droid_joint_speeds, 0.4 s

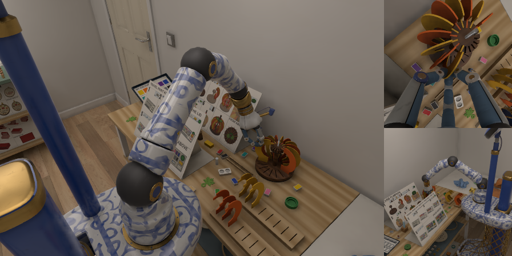R joints -20 49 0 84 -33 50 -158, 606 87 116, 16 -38 -91, -94 -35 -1, 0, tips 0 -8 146, 5 4 146, -4 4 145. Torso joints 590. Base. Camera -58 -426 821, 44 67 -60, 80 -59 -6

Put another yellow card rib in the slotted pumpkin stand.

[0.00, 0.00, 0.00, 0.01, 0.00, 0.00, 0.01, 1.00, 0.000, -0.076, 0.053, 0.084, 0.050, 0.085, -0.084, 0.052, 0.082, 0.000, 0.000, 0.000, 0.000]
